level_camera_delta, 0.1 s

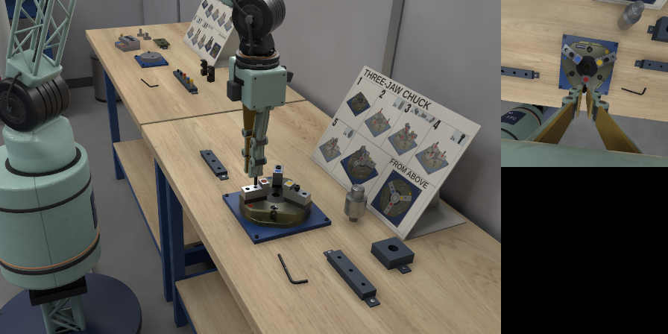R 24 573 1008, 0 100 0, 41 0 -91, 10. Base. Camera 717, 1 50 87, 100 -3 0

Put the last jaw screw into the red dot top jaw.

R500504501500500500490 B500500500
